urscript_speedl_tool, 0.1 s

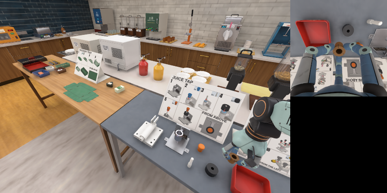R 359 479 242, -1 100 1, -43 -1 90, 29, tips 0 -21 146, 19 12 146, -20 13 146. Base. Camera 622, 0 59 81, 100 0 0

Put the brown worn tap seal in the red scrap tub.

speedl(in_tool([-0.107, -0.213, 0.050, 0.00, 0.00, 0.00]), a=5)
rq_move(231)
set_thumb([0.000, 0.000, 0.000])
set_index([0.000, 0.000, 0.000])
set_middle([0.000, 0.000, 0.000])
set_base([0.000, 0.000, 0.00])
